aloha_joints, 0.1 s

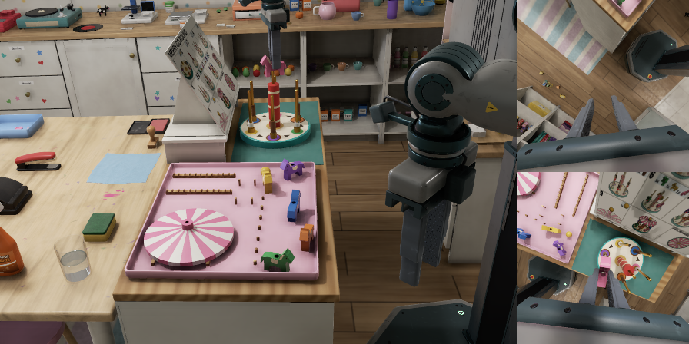R joints 70 85 -75 111 -93 86 21, 456 -542 1039, -1 1 -100, 9 -100 -1, 20. L joints 36 87 -31 129 91 -95 170, 397 473 1095, 0 0 -100, -78 -63 0, 42. Torso joints 824. Base. Camera 647 999 1570, -7 -86 -50, -99 11 -5
[0.629, 1.510, -0.543, 2.246, 1.584, -1.666, 2.959, 0.33, 1.223, 1.481, -1.306, 1.942, -1.623, 1.505, 0.364, 0.15, 0.824, 0.000, 0.000, 0.000]

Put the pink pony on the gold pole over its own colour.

[0.629, 1.510, -0.543, 2.246, 1.584, -1.667, 2.959, 0.33, 1.209, 1.562, -1.289, 1.812, -1.594, 1.492, 0.235, 0.00, 0.824, 0.000, 0.000, 0.000]
